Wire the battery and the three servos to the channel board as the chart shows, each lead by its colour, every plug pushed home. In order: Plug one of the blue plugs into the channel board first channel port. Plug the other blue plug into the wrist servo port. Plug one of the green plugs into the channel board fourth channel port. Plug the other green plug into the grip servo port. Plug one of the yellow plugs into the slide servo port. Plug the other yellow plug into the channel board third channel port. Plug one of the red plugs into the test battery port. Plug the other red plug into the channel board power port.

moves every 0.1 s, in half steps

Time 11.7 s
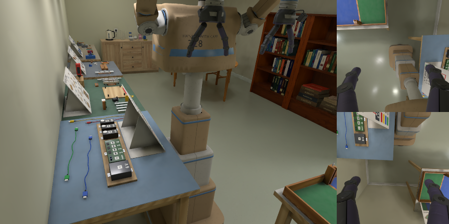C526 R534536443500600500594500535126t500426646i500574647e484465465 L607535470500600500406500465126t500575646i500426647e630465521

hold
R499502504 L499502504
R499512504e504516500 L499512504e497516497
R499526504e506530500 L499526504e497530497
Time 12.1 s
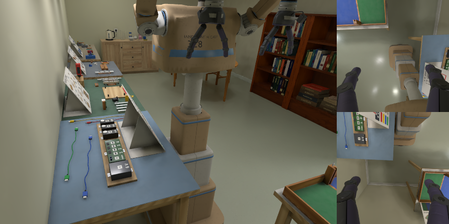C526 R534538443500600500594500535126t500426646i500574647e484466465 L607537470500600500406500465126t500575646i500426647e630466520

R499538504e504542500 L500538504e497544497
R499548504e504548495 L499548504e502548494
R499552504e503552493 L499552504e503552493
R499548504e504548495 L499548502e500548496
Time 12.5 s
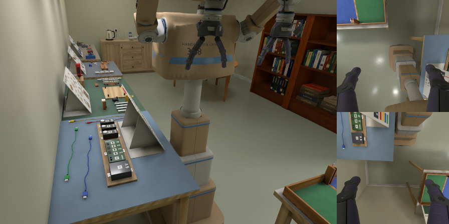C526 R534548443500600500594500535126t500426646i500574647e484476465 L607547470500600500406500465126t500575646i500426647e631475520

R499542504e504546500 L499542504e497546497
R499540504e504544500 L499540504e497544497
R499542504e505546498 L499542504e500546496
R499540504e506544500 L500540504e497544497
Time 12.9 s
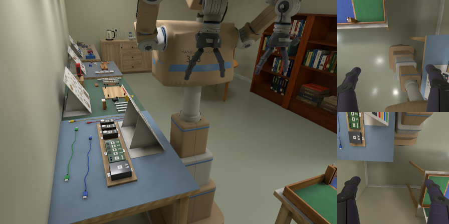C526 R533557443500600500594500535126t500426646i500574647e484485464 L607557470500600500406500465126t500575646i500426647e631484520

R499538502e506544500 L499538504e496544499
R499542504e504546500 L499542504e497548497
R499542504e504546500 L499542504e497548497
R499540504e504546500 L499540502e497546497
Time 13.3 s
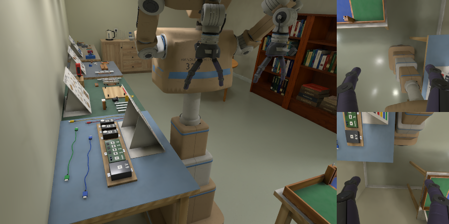C526 R533566443500600500594500535126t500426646i500574647e484493465 L607565470500600500406500465126t500575646i500426647e631493520

R499542504e507546499 L499542502e497546497
R499542502e505546498 L499542504e497544497
R499538502e506544500 L499538504e497544497
R499530504e507538505 L499530504e492540499
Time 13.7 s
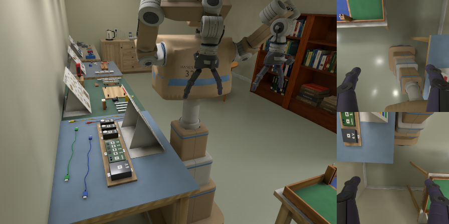C526 R534574443500600500594500535126t500426646i500574647e484503464 L607574470500600500406500465126t500575646i500426647e631502520

R499516504 L499516504
hold
hold
hold
hold
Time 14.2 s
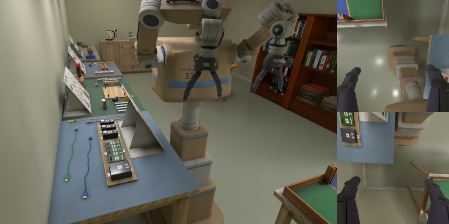C526 R533576443500600500594500535126t500426646i500574647e484505465 L607575470500600500406500465126t500575646i500426647e630505520

hold
R499494504 L499494504
R499482504e506488502 L499482504e494488498
R499466504e506472500 L499466504e496472499
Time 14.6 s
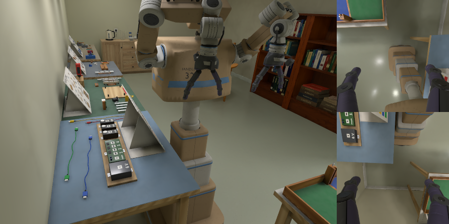C526 R533574443500600500594500535126t500426646i500574647e484504465 L607573470500600500406500465126t500575646i500426647e630504520

R499458504e504462500 L499458504e497460497
R499460504e505462498 L499460502e498462495
R499474504 L501474503
hold
